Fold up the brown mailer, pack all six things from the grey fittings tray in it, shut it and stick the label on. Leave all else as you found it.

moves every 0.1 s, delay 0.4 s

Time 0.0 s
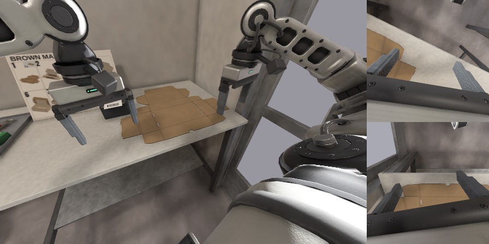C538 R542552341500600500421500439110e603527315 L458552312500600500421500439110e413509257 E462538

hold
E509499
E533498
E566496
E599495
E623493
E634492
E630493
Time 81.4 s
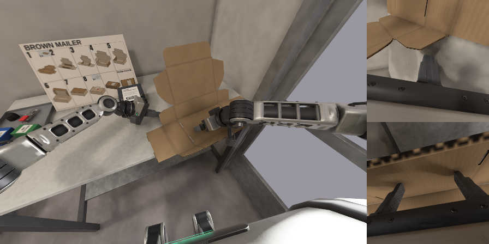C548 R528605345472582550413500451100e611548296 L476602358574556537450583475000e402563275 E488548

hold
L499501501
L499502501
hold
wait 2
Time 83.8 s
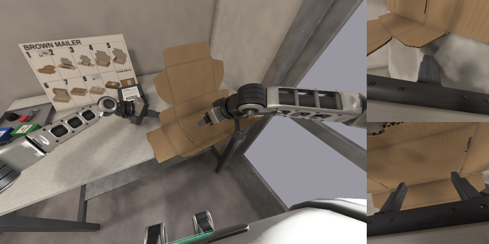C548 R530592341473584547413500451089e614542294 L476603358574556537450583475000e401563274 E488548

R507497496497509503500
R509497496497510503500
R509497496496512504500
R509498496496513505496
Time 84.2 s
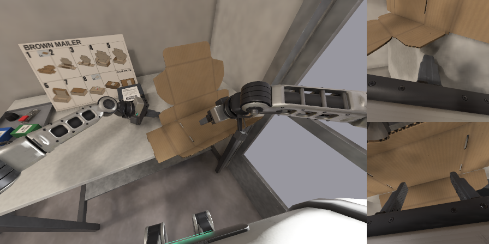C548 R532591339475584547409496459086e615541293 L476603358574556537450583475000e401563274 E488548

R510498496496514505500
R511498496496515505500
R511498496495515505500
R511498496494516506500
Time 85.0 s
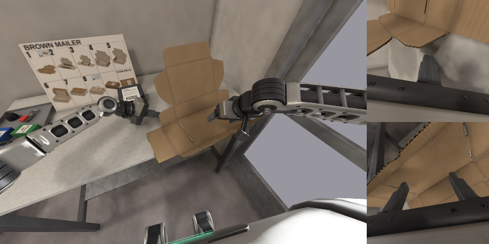C548 R540588336481587546402480497082e619539287 L476603358574556537450583475000e401563274 E488548

R511498496495517507500
R511498496494517507500
R511499496494516506500
R511499497495516506496
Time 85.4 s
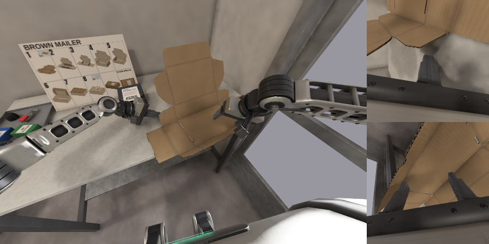C548 R545588334484589543407472524079e621538284 L476603358574556537450583475000e401563274 E488548

R510499497496515506500
R509499497496514506500
R509499496496513506500
R509498497496513506500
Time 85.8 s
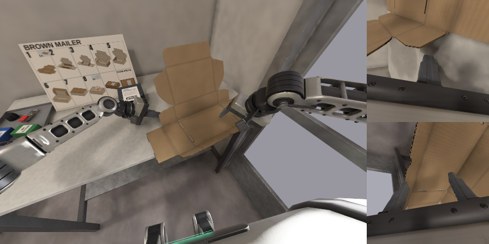C548 R549587332486591539419466548079e623536280 L476603358574556537450583475000e401563274 E488548

R508499497496512505500
R507499498497510505497
R506499499498509505500
R505499499498508505500
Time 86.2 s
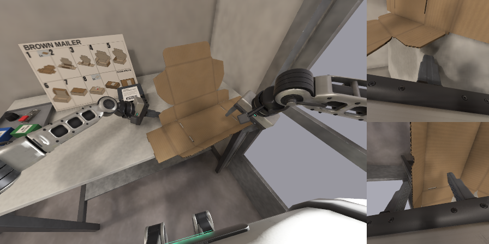C548 R554587331486592537434463566075e625534276 L476603358574556537450583475000e401563274 E488548

R504500499498506504500
R503500499499505503497
R502500499500503503500
R502501499500502503495
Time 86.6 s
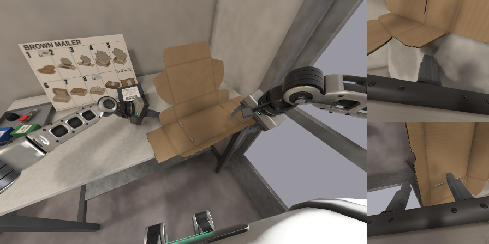C548 R556586330484592536448461576072e627532272 L476603358574556537450583475000e401563274 E488548

R501503500501501503500
R500505501502501503495
R498508503504500503500
R497511504505500503494
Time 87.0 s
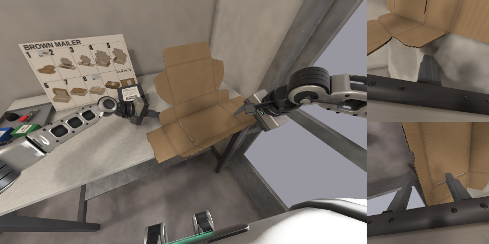C548 R558586330482592536455460580064e627531269 L476603358574556537450583475000e401563274 E488548

R498514504505500503500
R498515504505500503495
R498515504506500503500
R498514504506500502495
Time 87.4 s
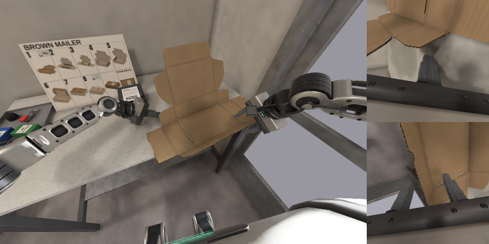C548 R557589331478589540458455578053e628530268 L476603358574556537450583475000e401563274 E488548

R499512504504500502500
R499510504503500501494
R499507503503500501500
R499504501
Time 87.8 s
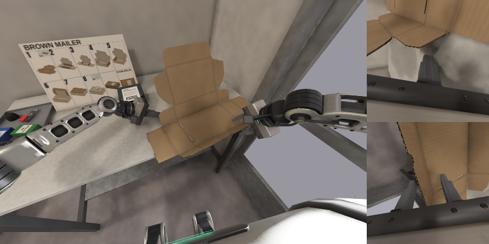C548 R556595332474585547460447575043e628531267 L476603358574556537450583475000e401563274 E488548

hold
hold
R500500500500500500491
hold
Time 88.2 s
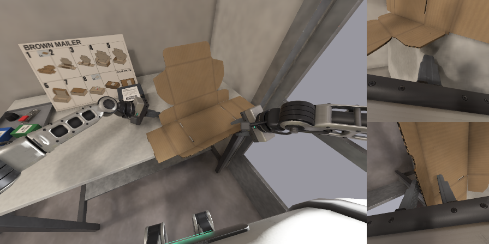C548 R556599334473582550461443572037e628532268 L476603358574556537450583475000e401563274 E488548

R499500500500500500492
R499501500
hold
hold
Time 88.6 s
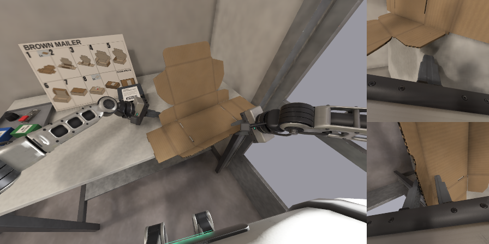C548 R556599334473582551461442572028e628532268 L476603358574556537450583475000e401563274 E488548

R500500500500500500492
hold
R500500500500500500495
hold
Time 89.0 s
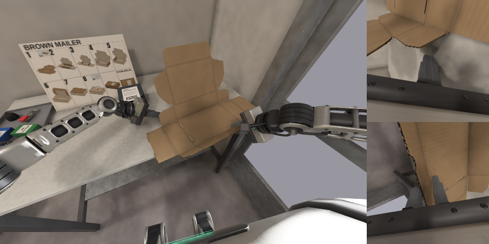C548 R556599334473582551461443572020e628532268 L476603358574556537450583475000e401563274 E488548

R500500500500500500495
hold
hold
hold
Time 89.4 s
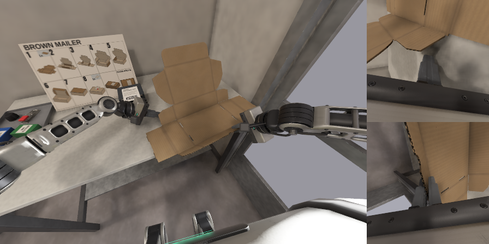C548 R556599334473582551461442572005e628532268 L476603358574556537450583475000e401563274 E488548

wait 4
R500500502497500498500 L503498501501501499500
R499500502493500496500 L505496503501502497500
R498499503491500495500 L508494504501502496500e505500505
R498499504489500494500 L510493505502503496500
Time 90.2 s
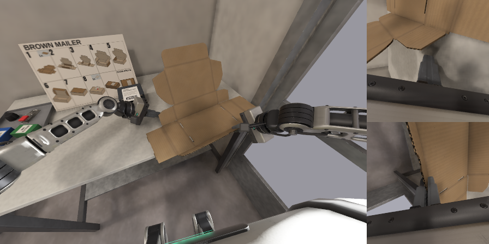C548 R556599334473582551461442572003e628532268 L476603358574556537450583475000e401563274 E488548

R498499504488500493500 L511492505502504497500
R498499504487500492500 L511494505502504497500
R498499504486500492500e486508528 L511493505502503497500
R497499504487500493500 L511494504501503497500
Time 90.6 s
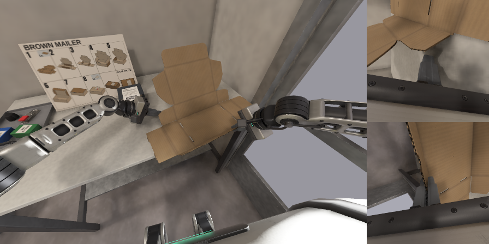C548 R555599335477588542458452577003e626535274 L478601360577552536453585477000e404564276 E488548

R497499503488500493500 L512493503501504497500
R498499502489500494500 L513492503501505497500
R499499501491500495500 L513493502501505497500
R499500501494500497500 L513493502501505497500
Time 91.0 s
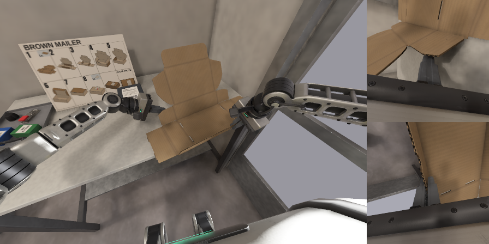C548 R554598336487596524454473584003e620538285 L483597362581548534456588482000e408565279 E488548

R500501501496500498500 L512494501501504497500
L513495500501504498500
L511497499500503499500
L509497499500503499500
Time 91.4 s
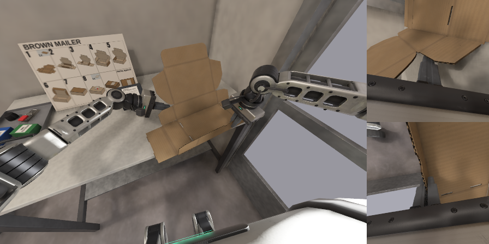C548 R553597337495599510452489587003e616540292 L488594363585544528458590486000e413565282 E488548

hold
hold
hold
hold
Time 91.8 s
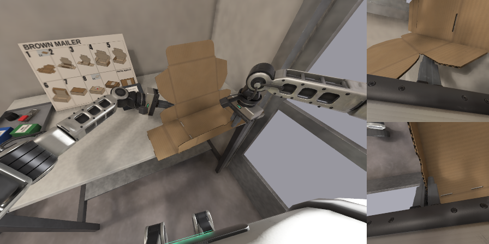C548 R554597337497600507454492588003e615540292 L492592363588541524460591489000e416566283 E488548

Re499510498
Re498518497
Re497520497
Re496521497
Re495522497
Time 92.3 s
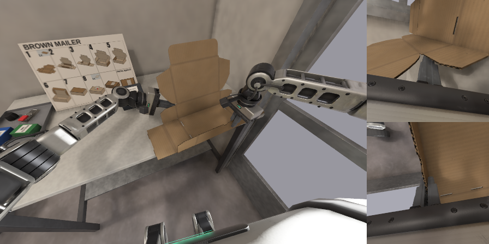C548 R554597337496600507454492588003e615542292 L493592363588540524461591490000e416565283 E488548

Re494523497
Re493524497
Re491525496
Re489526496
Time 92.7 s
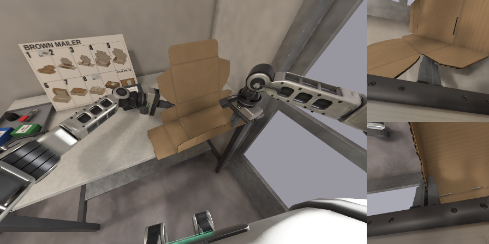C548 R554598337496600507454492588003e613551291 L493593363588540524461591490000e416566283 E488548

Re487527496
Re485528496
Re483527495
hold
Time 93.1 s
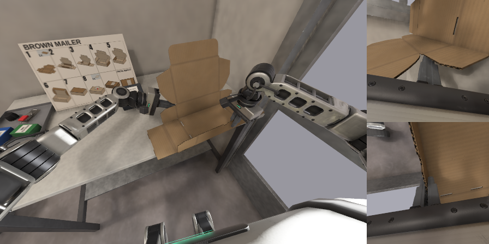C548 R554597337496600507454492588003e610561289 L493592363588540524461591490000e416566283 E488548

hold
hold
L502500498
L503499496499501500500
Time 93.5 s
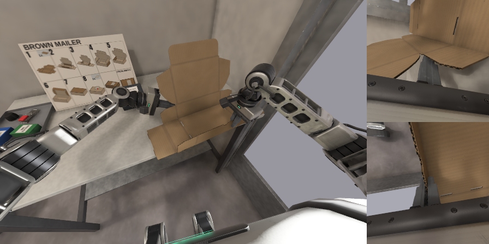C548 R554598337496600507454492588003e604571288 L493592363588540524461591490000e416566283 E488548

L503499494499503500500
L503498493500503500500
L504498493500503500500
L504498493499504500500
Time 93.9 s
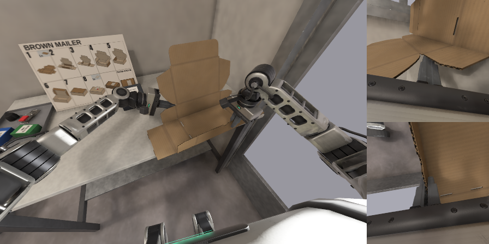C548 R554598337496600507453492588003e604571288 L493592362588540523461591490000e416566283 E488548

L504498493499504500500
L504498493500504500500
R499500500502499500500 L505499493500504501500
R499500500503499501500 L506499495500504502500
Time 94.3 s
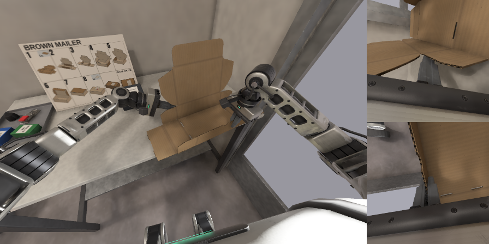C548 R554598337496600507453492588003e604571288 L494592359590540519461592492000e415566283 E488548

R500500500504499502500e510494494 L509499496500504503500
R501500499505500503500 L511499497500505504500
R501501498507500504500 L512500498499504505500
R502501498508500504500 L512501499499503506500
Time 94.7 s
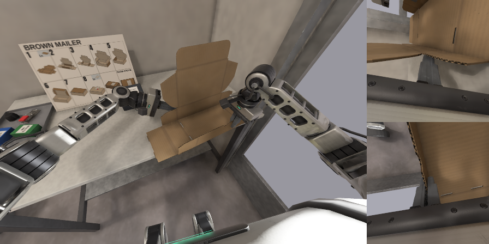C548 R554598337495599509453490588003e605571287 L496591357590542514459591494000e416565284 E488548

R502501498508501504500 L512500499499502506500
R502501498508501504500 L512500500499501506500
R502501498509501505500 L513501500499500507500
R502501498509500505500 L515502499499499508500e506488509
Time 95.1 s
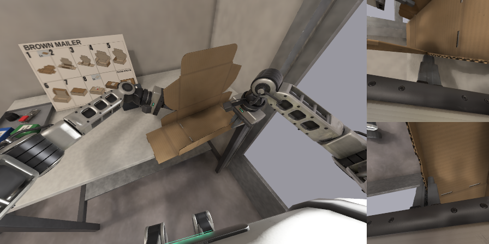C548 R554598337490598519453479586003e611568281 L500591356587548509452588496000e419562287 E488548

R502502497510500505500e516488478 L517501499499498508500
R501502497509500505500 L516501499499498507500
R501501498507501504500 L512501499499499506500
R501500499505500503500 L508502500500499504500
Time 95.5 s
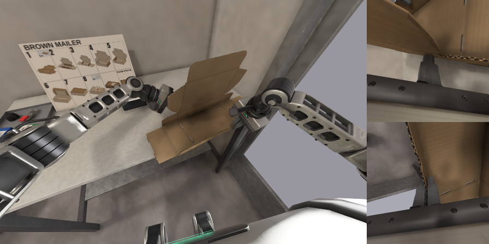C548 R555598336483593531455464582003e617566273 L506591356582557508444582495000e423558291 E488548

R500500499503500502500 L504501500500499502500
L502501500
hold
R499500500500500500500
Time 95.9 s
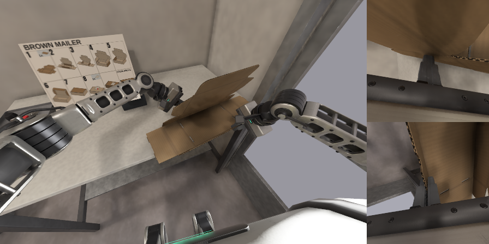C548 R555598335477588542458453577003e621561265 L511591356577564509437577493000e426554293 E488548

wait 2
R500500500502500501500 L503501499500500501500
R500500500504500502500 L505501499500499502500
R500501499506500504500 L507502498499498503500
R500502498508500504500 L508503498499498504500
